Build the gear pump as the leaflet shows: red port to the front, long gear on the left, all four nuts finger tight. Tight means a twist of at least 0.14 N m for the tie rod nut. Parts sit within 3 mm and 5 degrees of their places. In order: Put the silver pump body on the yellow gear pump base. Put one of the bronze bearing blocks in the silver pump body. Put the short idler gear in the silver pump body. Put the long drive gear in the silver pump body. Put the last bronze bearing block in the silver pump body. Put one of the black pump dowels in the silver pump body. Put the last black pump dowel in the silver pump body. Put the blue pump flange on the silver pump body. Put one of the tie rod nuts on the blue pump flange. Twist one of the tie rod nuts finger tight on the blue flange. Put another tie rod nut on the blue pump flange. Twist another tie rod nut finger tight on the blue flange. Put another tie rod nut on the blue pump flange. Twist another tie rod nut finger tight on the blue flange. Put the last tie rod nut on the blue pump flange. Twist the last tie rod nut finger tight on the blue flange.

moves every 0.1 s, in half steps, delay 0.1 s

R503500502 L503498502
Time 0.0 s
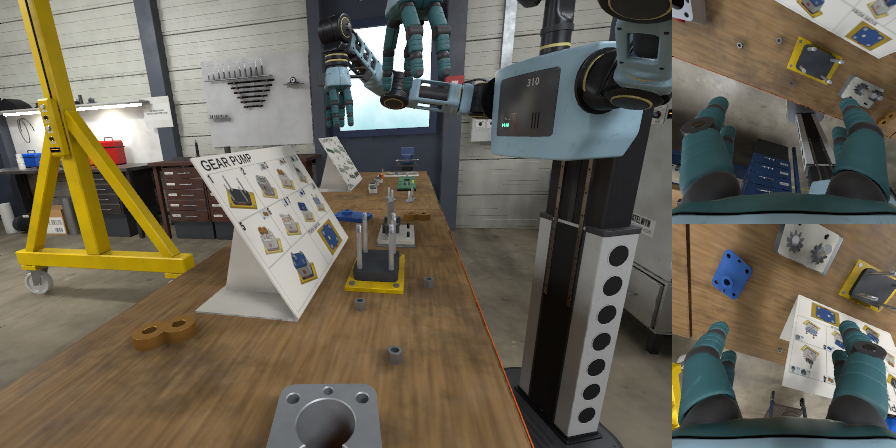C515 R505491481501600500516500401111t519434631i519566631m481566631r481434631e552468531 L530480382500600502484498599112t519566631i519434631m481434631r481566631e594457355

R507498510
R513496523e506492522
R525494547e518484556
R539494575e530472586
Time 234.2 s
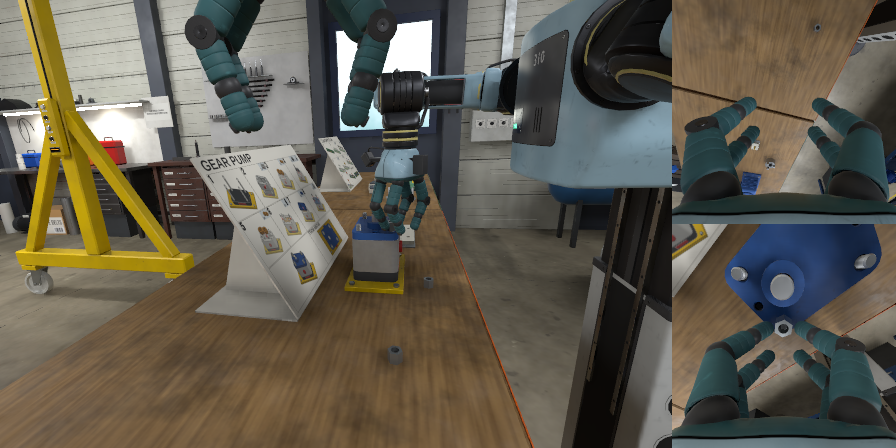C515 R528539393499600501578500563021t519482631i519519631m481519631r481482631e541477468 L495495309502600500600498506057t518537631i519464631m481463631r481537631e548472265

R497498508
R488498516
R473500512
R467500500
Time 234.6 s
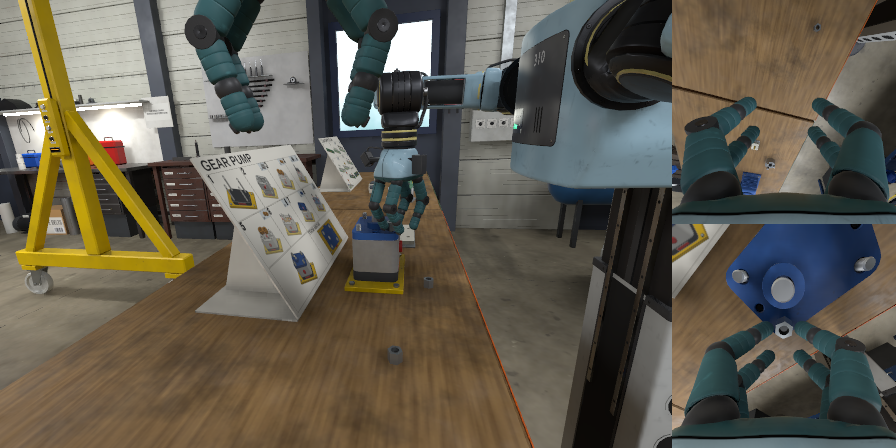C515 R527538394499600501578500563021t519482631i519519631m481519631r481482631e541477469 L495495309502600500600498506057t518537631i519464631m481463631r481537631e548472265

R492500471
R528500453
R561498473i500498500
R570496508i500491499e508492519
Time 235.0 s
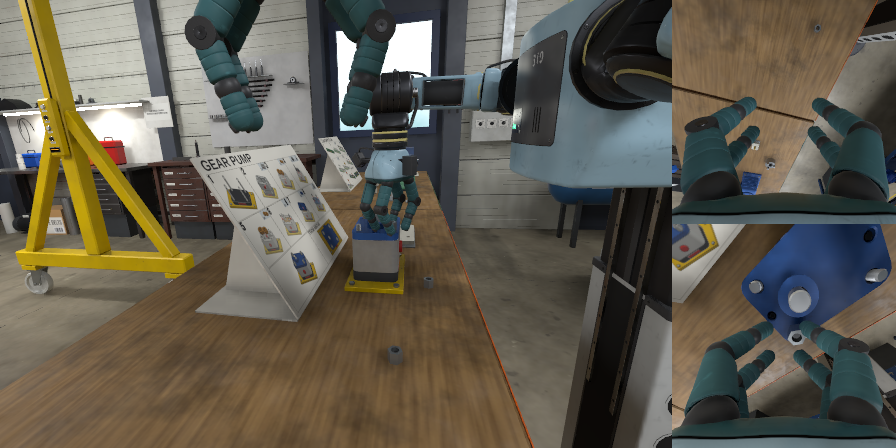C515 R524539392500600501578499563029t519482631i519527632m481519631r481482631e540477466 L495495310502600499600498506057t518537631i519464631m481463631r481537631e548472265

R535498549i500493499e523490553
R489502567i500498500
R451504538
R436506501
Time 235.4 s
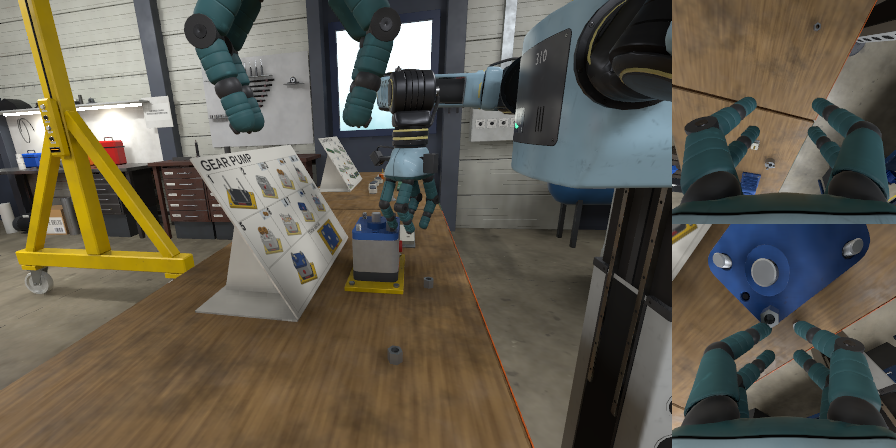C515 R531538394499600500577501563026t517476632i519518631m481519631r481482631e542476471 L495495308502600500600498507057t518537631i519464631m481463631r481537631e548472265

R472504461t501508499
R519502439t500502500
R559500462
R572498502
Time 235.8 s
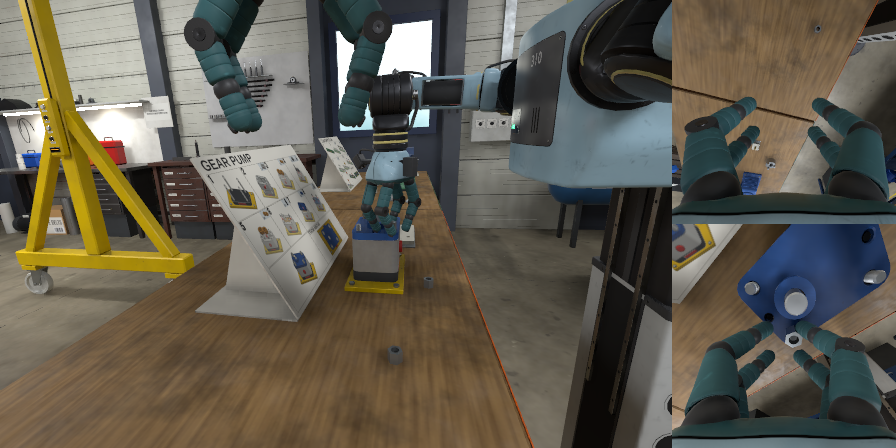C515 R525539393500600501578499563026t519482631i519524632m481519631r481482631e540477466 L494495310503600499600497506057t518537631i519464631m481463631r481537631e548472265

R535498547i500495499
R486498567i500498499
R447498540
R433500502
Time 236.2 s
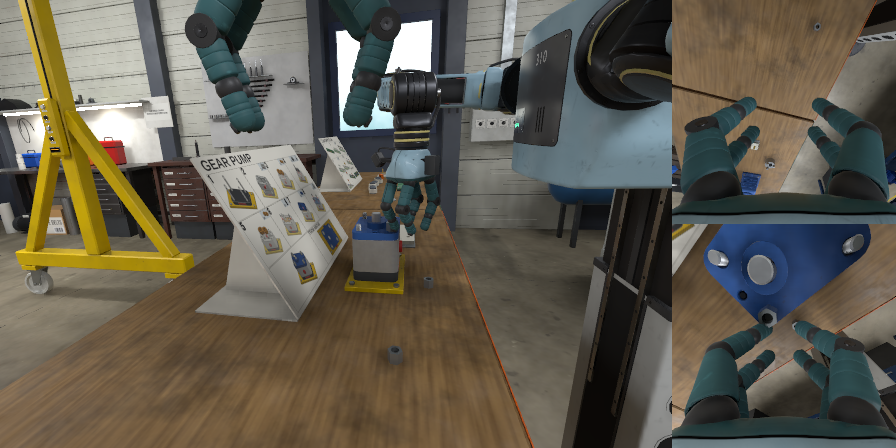C515 R532539394499600500577501563025t517478632i519519631m481519631r481482631e542476471 L495495308502600500600498507057t518537631i519464631m481463631r481537631e548472265

R469500461t502508498
R518498441
R559498465t500501500
R570498503
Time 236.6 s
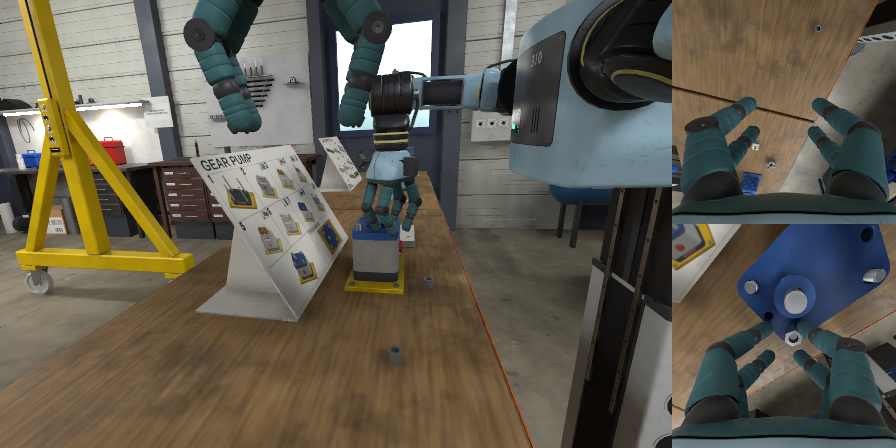C515 R525539392500600501578499563026t519481631i519524632m481519631r481482631e540477466 L494495310503600499600497506057t518537631i519464631m481463631r481537631e548472265

R532498547t500499500
R485498566
R445498539
R432500501t501504499
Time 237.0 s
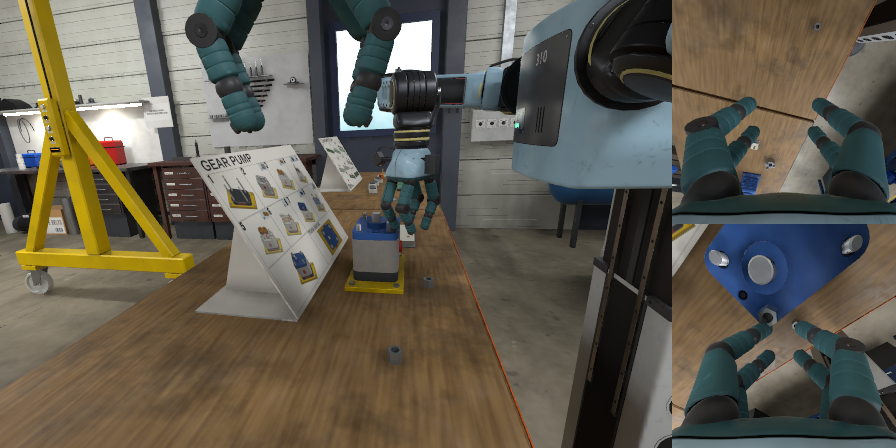C515 R532539394499600500577501563025t517478632i519519631m481519631r481482631e542477471 L495495308502600500600498507057t518537631i519464631m481463631r481537631e548472265

R468504460t502509498
R513502440t501503500
R552500464
R565498504t500499500
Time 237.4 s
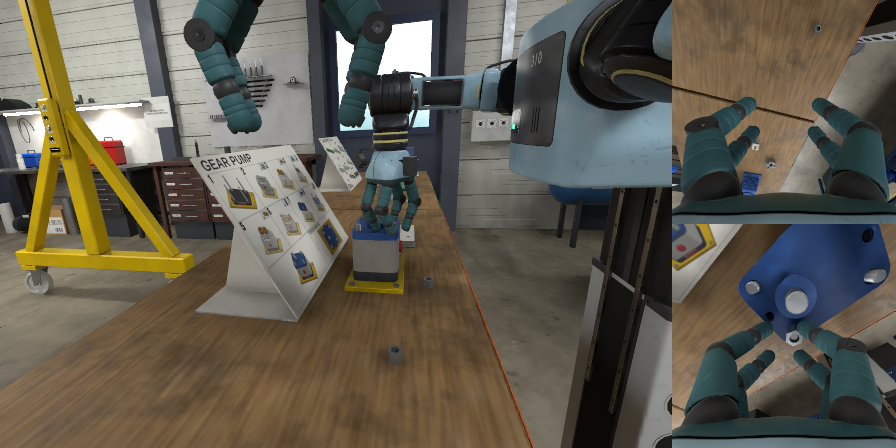C515 R524539392500600501578499563026t519482631i519525632m481519631r481482631e540477466 L494495310503600499600497506057t518537631i519464631m481463631r481537631e548472265

R530498550i500494499
R484498571i500498500
R448498541
R440502500t501506499
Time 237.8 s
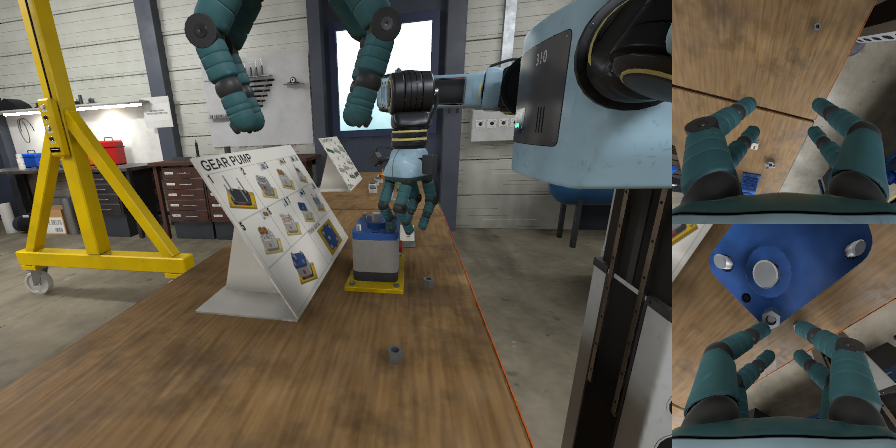C515 R531539394499600500578501563027t517475632i519519631m481519631r481482631e542477471 L495495308502600500600498507057t518537631i519464631m481463631r481537631e548472265

R474502455t501504500
R516502437t500501500e476494442
R540500458
R542498492
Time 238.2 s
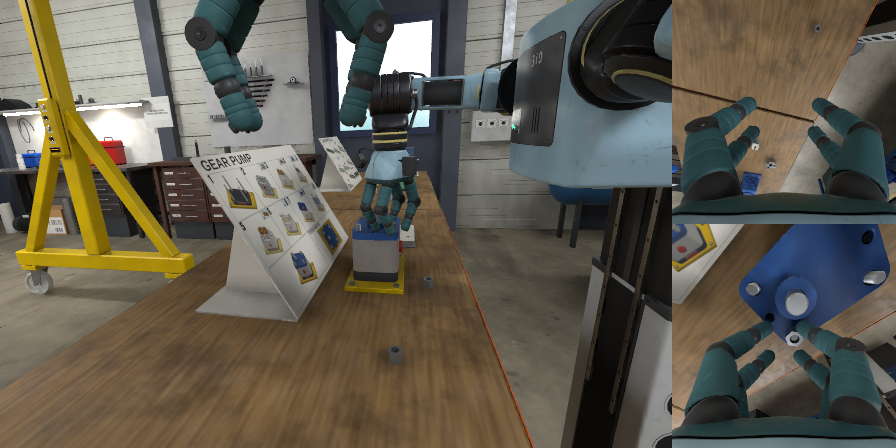C515 R524539392500600501578499563027t519481631i519524632m481519631r481482631e540477466 L495495310503600499600498506057t518537631i519464631m481463631r481537631e548472265

R520500520i500495499
R497502533
R489504524
hold
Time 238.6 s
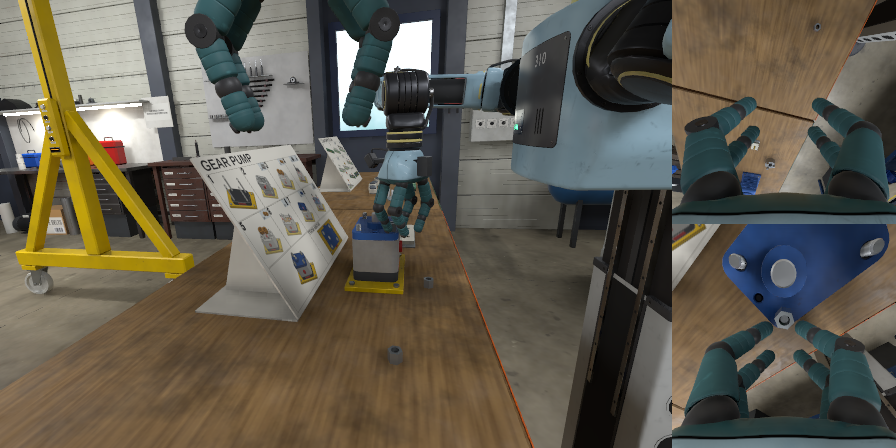C515 R529539392499600501578500563022t519481631i519519631m481519631r481482631e540476467 L495495309502600500600498507057t518537631i519464631m481463631r481537631e548472265

R499500502
hold
hold
hold
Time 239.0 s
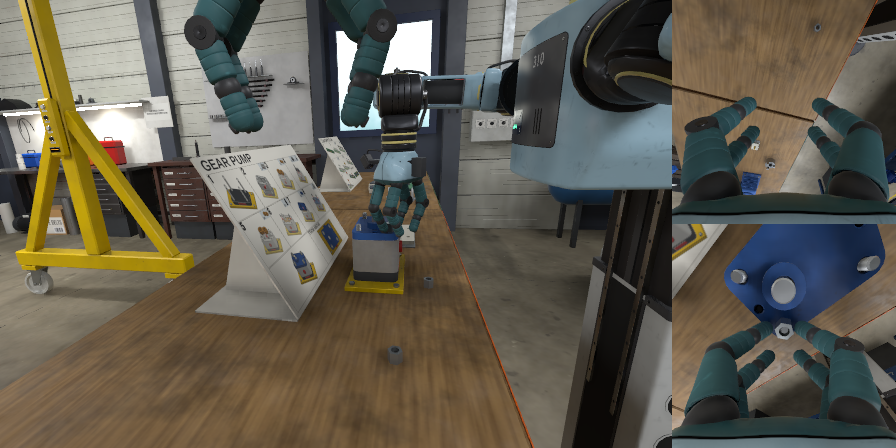C515 R527540393500600501578500563021t519481631i519519631m481519631r481482631e541476468 L495495309502600500600498506057t518537631i519464631m481463631r481537631e548472265

hold
hold
R506500505500478500500t500505500i500494500m500495500r500505500
R511500506500460500500
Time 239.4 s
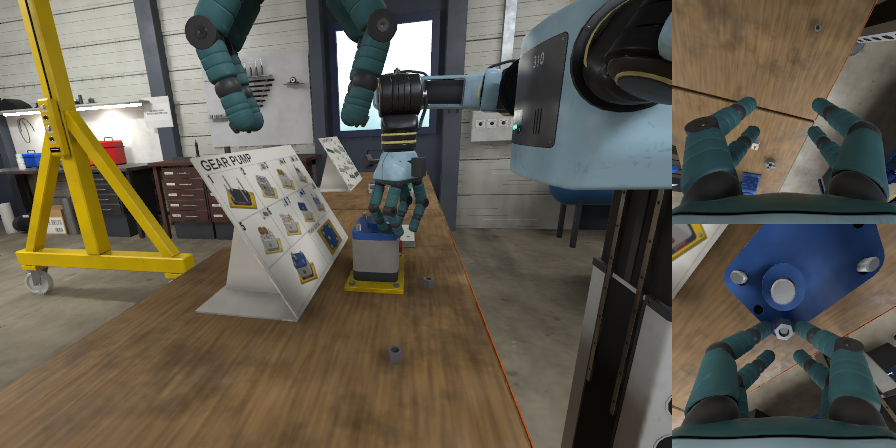C515 R527540394499600501578500563021t519481631i519519631m481519631r481482631e541476468 L495495309502600499600498506057t518537631i519464631m481463631r481537631e548472265

R510500507500462500500m500495500r500505500
Rt500499500i500499500m500495500r500505500
Rm500495500r500505500
Rm500495500r500505500
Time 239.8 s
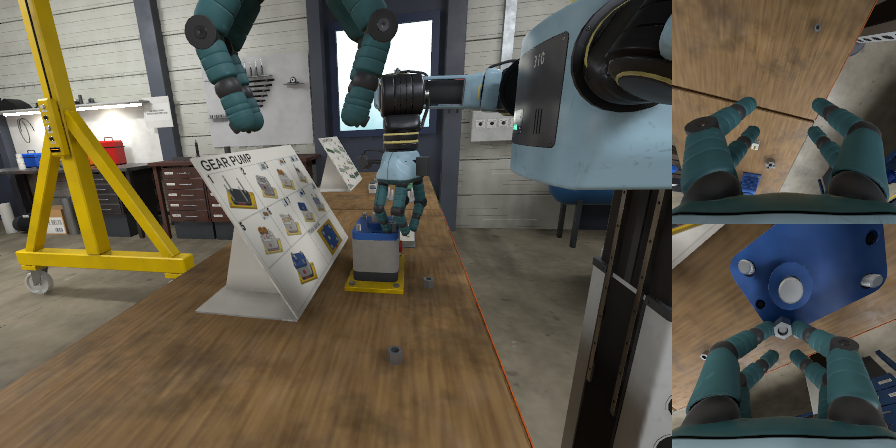C515 R528540394499600501565500576015t519484631i519515632m481514631r481487631e541476469 L495495309502600500600498507057t518537631i519464631m481463631r481537631e548472265

Rt500501500m500495500r500505500
Rt500501500m500495500r500505500
Rm500495500r500505500
Rt500509496i500486494m500488494r500512494
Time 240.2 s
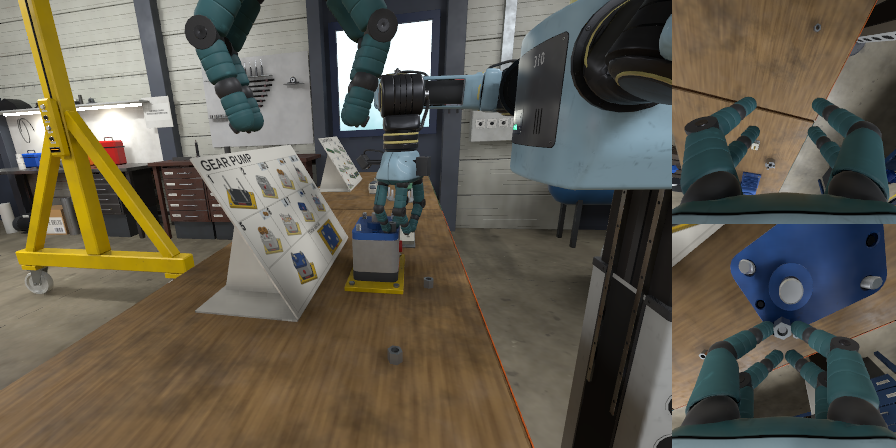C515 R528540394499600501565500576015t519483631i519515631m481508631r481492631e541477469 L495495309502600500600498506057t518537631i519464631m481463631r481537631e548472265

Rt500517492i500473486m500477485r500523485
Rt500524488i500465478m500468476r500531476
R503498500500512500500t500522489
R501498498500524500500t500522489m500470478r500530478
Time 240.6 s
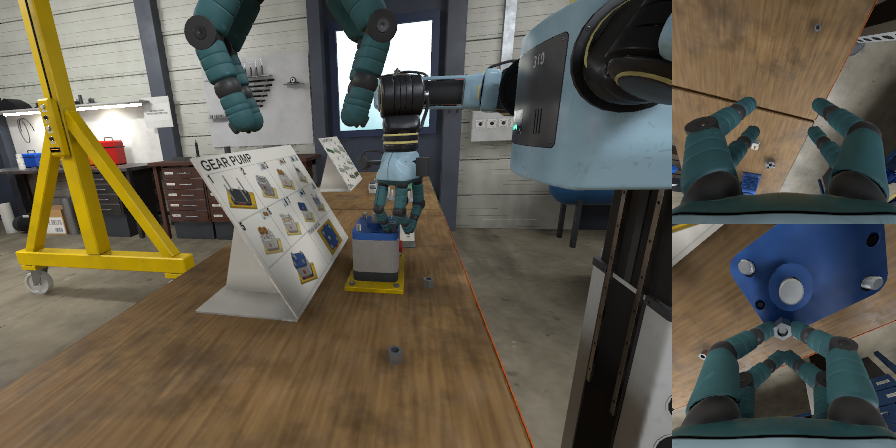C515 R528540394500600501565500576010t518485630i519512630m481505630r481495630e541477469 L495495309502600500600498506057t518537631i519464631m481463631r481537631e548472265

R501498496500534500500
R499498494499536502500
R498498496499538502500
R498498496499538502500
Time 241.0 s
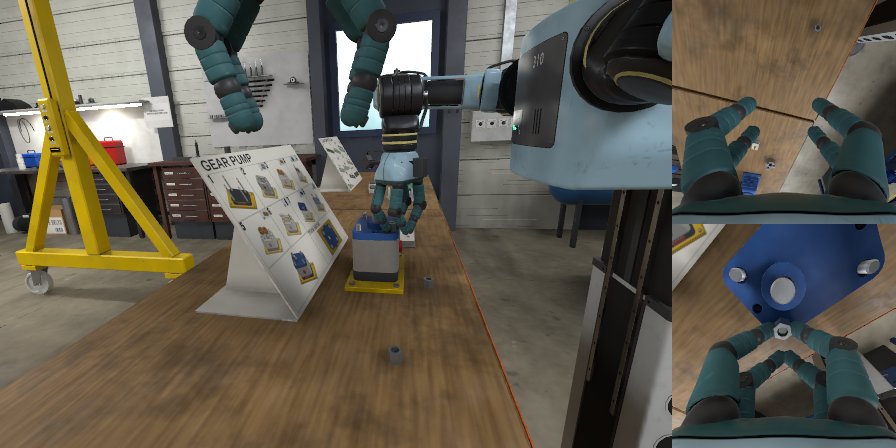C515 R528540394500600501578500563011t518485630i519512630m481505630r481495630e541477468 L495495309502600500600498506057t518537631i519464631m481463631r481537631e548472265

R498498496500538500500
R500496497500536500500
R500496497500526500500
hold
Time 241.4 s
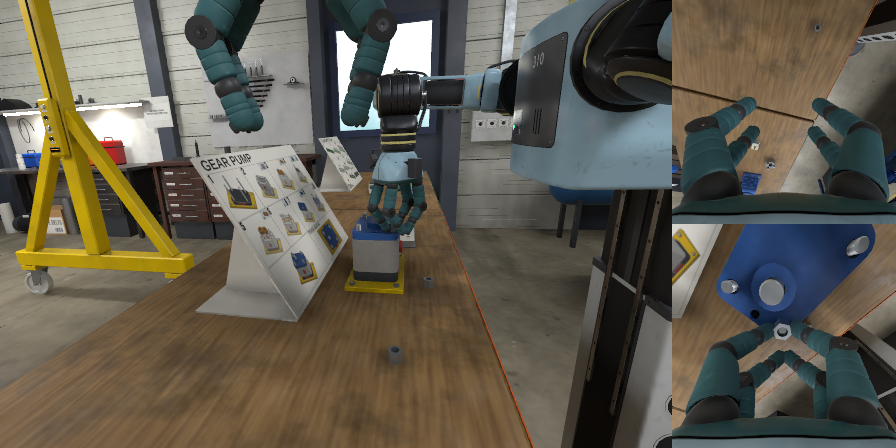C515 R527540393500600501589500546011t517485630i519512630m481505630r481495630e541477468 L495495309502600500600498506057t518537631i519464631m481463631r481537631e548472265

hold
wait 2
R504496498t501512496i500482492m500483491r500516491
R504494498t500499500i500499500m500501500r500501500
Rt500498500i500502500m500502500r500498500
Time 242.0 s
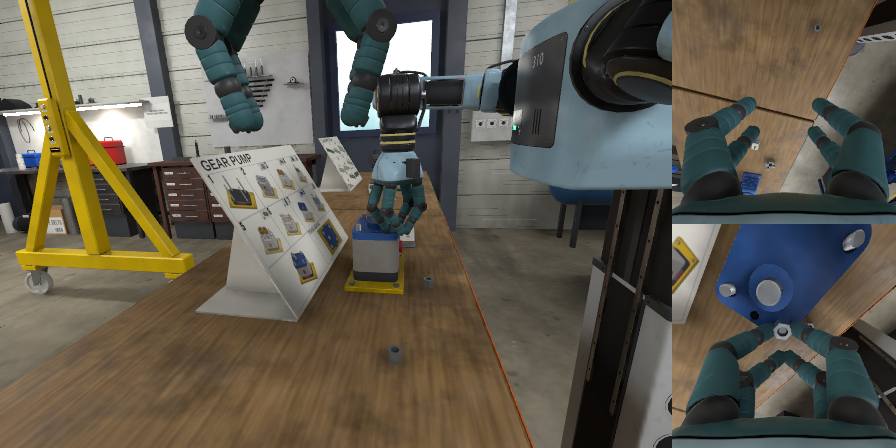C515 R527540393500600501591500542012t517485630i519513631m481505630r481495630e540477467 L495495309502600500600498506057t518537631i519464631m481463631r481537631e548472265

R503494500t500496500i500504500m500504500r500496500
R504488501t500491500i500509499m500514500r500485500
R503480502t501490500i500510499m500515500r500485500
R502464504t501495501i500507500r500487501
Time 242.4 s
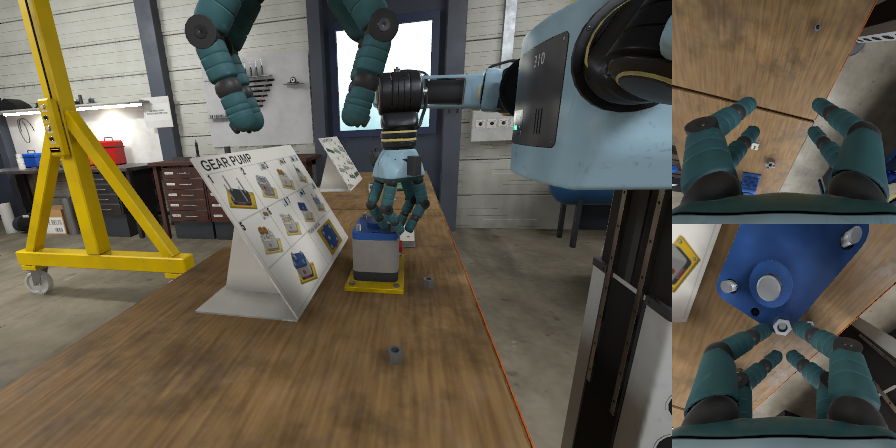C515 R527538393500600501591500542024t517478631i519519631m481513631r481487630e540476467 L495495309502600500600498507057t518537631i519464631m481463631r481537631e548472265

R500450503t501500500i500503500m500507500
R502450501r500496500
R503460500r500498500
R503476500
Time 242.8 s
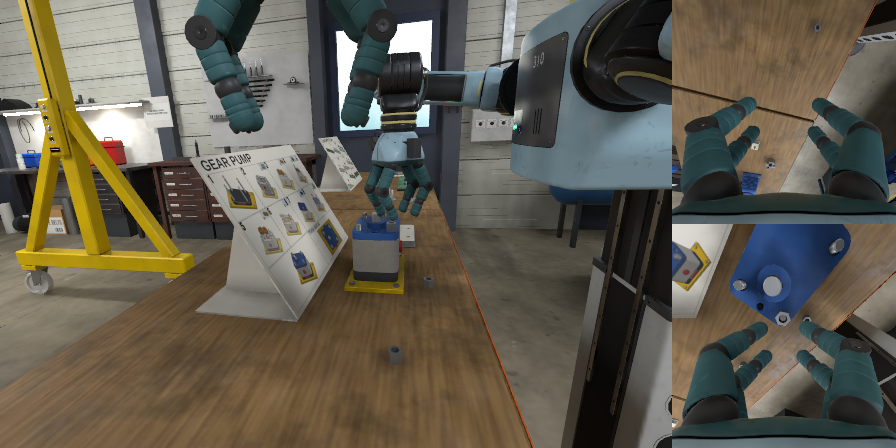C515 R527531393500600501591500542032t518476631i519524631m481523631r481478631e541473468 L495495309502600500600498506057t518537631i519464631m481463631r481537631e548472265

hold
hold
hold
hold
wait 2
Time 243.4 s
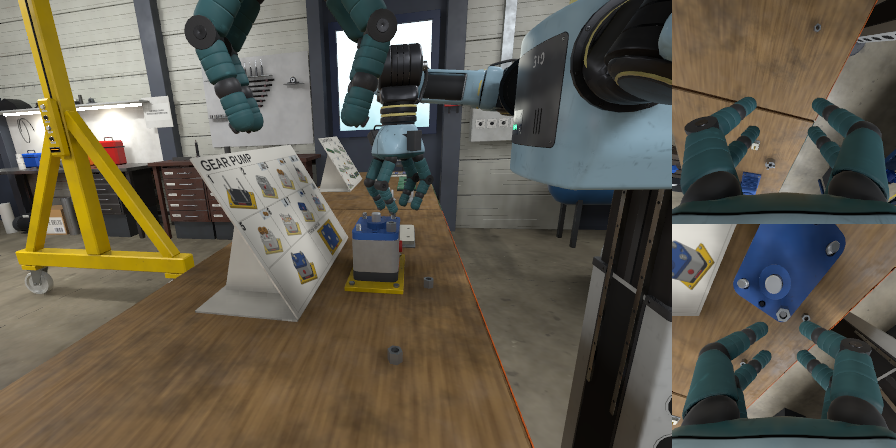C515 R527529393500600501591500542031t518476631i519524631m481523631r481477631e541472468 L495495309502600500600498506057t518537631i519464631m481463631r481537631e548472265

R510502503500486500500
R518506503500470500500
R532514504500446500500
R542520504500430500500
R548522506500420500500
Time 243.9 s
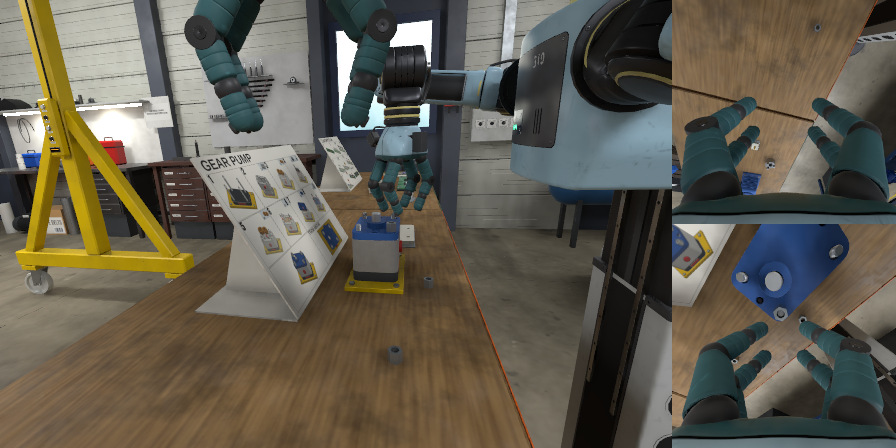C515 R529530393500600501584500555031t518476631i519524631m481523631r481477631e541473468 L495495309502600500600498506057t518537631i519464631m481463631r481537631e548472265

R548522506500416500500
R545522504500414500500
R542524502500414500500
R538526504500414500500
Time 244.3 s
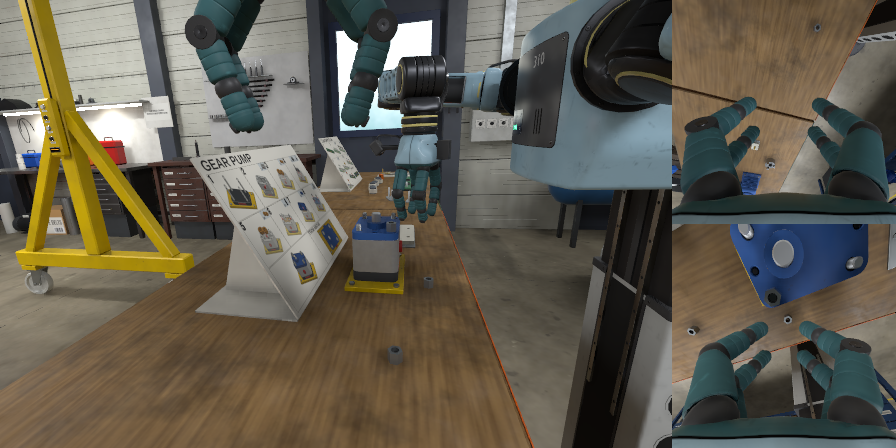C515 R536534393499600501549500587031t518476631i519524631m481523631r481477631e541475469 L495495309502600500600498506057t518537631i519464631m481463631r481537631e548472265

R535528504500414500500e499510504
R531526506500416500500e500508500
R526528505500418500500e500508497
R525538504498432499500
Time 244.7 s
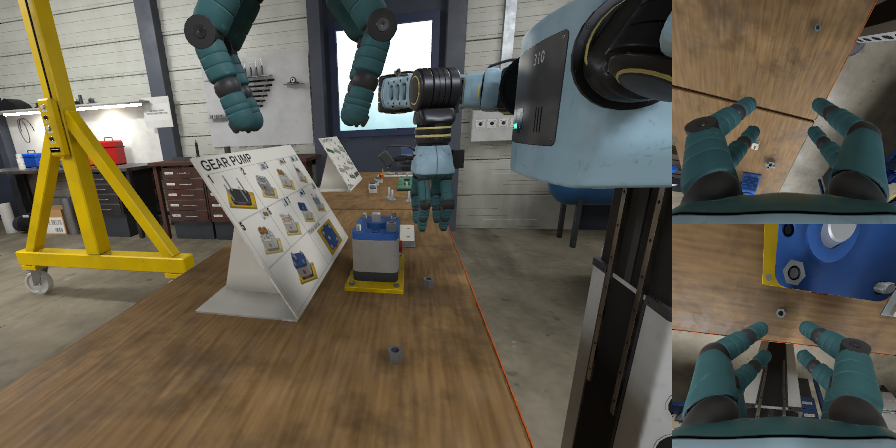C515 R542538393499600500501500600031t518476631i519524631m481523631r481477631e541477469 L495495309502600500600498506057t518537631i519464631m481463631r481537631e548471265

R523550503498448499500
R516564502500470500500
R508572503
R503564502
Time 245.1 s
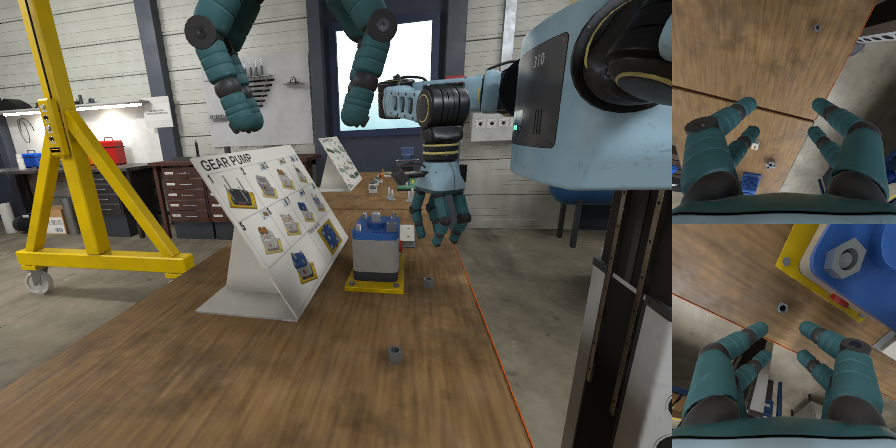C515 R546546393499600500467500594031t518476631i519524631m481523631r481477631e541481469 L495495309502600500600498506057t518537631i519464631m481463631r481537631e548472265

R503546500
R504524498
hold
hold
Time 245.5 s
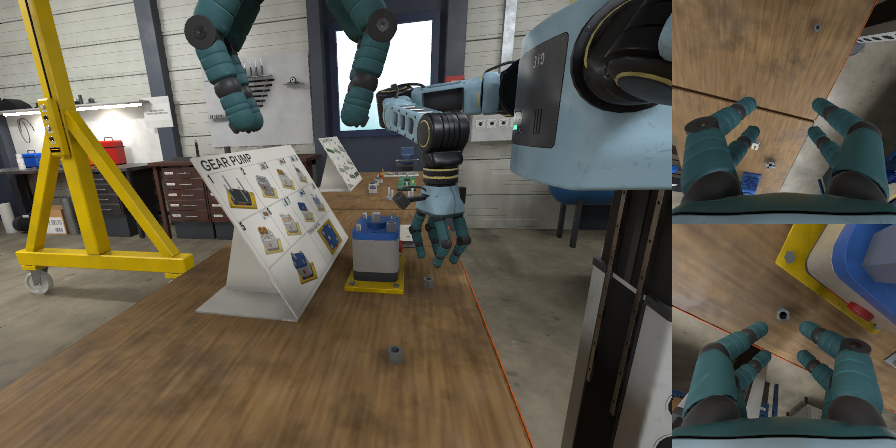C515 R546555393499600500466499594031t518476631i519524631m481523631r481477631e540485468 L495495309502600500600498506057t518537631i519464631m481463631r481537631e548472265

hold
hold
R503514502
R503530502
R503546502498502499500
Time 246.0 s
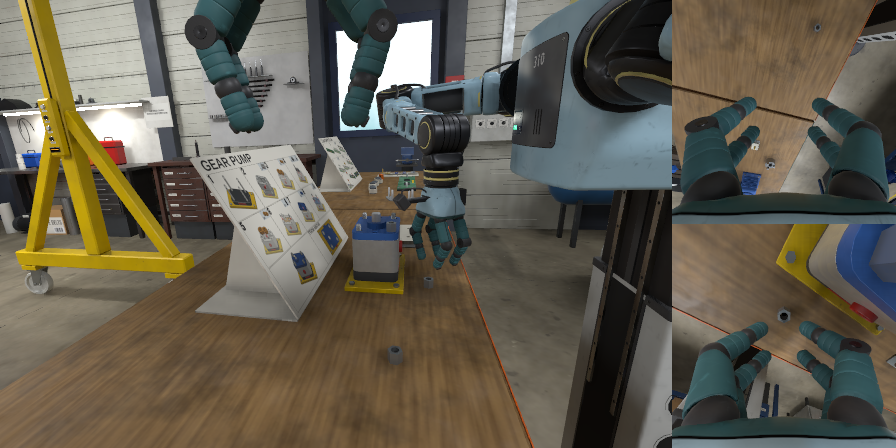C515 R546556393499600500466499594031t518476631i519524631m481523631r481477631e540485467 L495495309502600500600498506057t518537631i519464631m481463631r481537631e548472265

R502552501
R504546501
R504536501499500502500
R504520501
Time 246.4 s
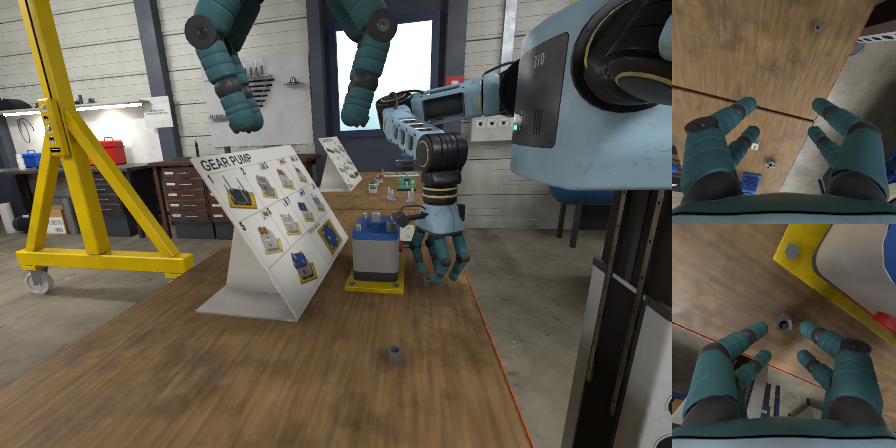C515 R546564393500600500467500594031t518476631i519524631m481523631r481477631e541490467 L495495309502600500600498506057t518537631i519464631m481463631r481537631e548472265

hold
hold
hold
hold
hold
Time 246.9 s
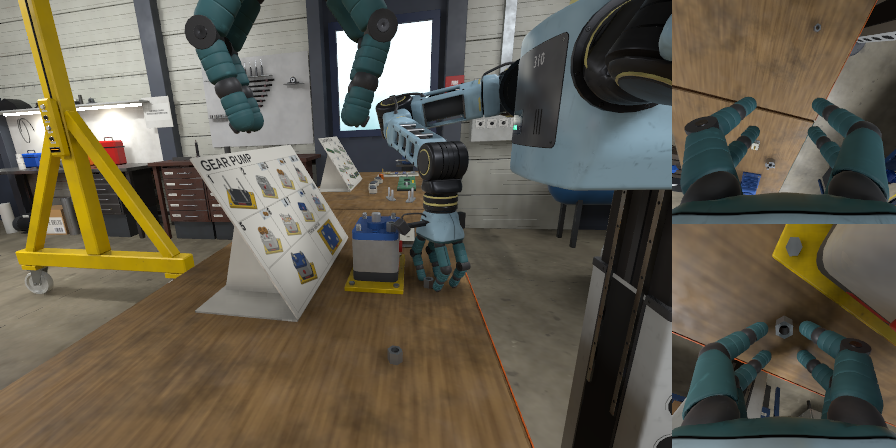C515 R546567393499600499466500594031t518476631i519524631m481523631r481477631e541491467 L495495309502600500600498506057t518537631i519464631m481463631r481537631e548472265

hold
Rt500504500i500496500m500496500r500505500
hold
Rt500504500i500496500
Rt500504500i500496500m500496500r500505500
Rt500504500i500496500m500496500r500505500
Rt500504500i500496500m500496500
